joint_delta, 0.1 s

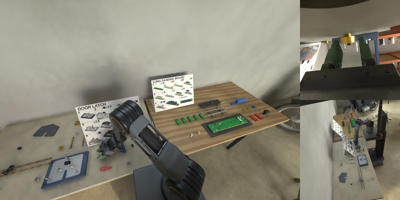R joints -38 52 111 107 48 20, 349 401 890, -13 81 -58, -99 -16 0, 37. Torso joints 582. Base. Camera 20 146 1615, 71 -19 -68, -26 -97 0

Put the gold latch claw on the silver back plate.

R507441518427486560501 B500500500
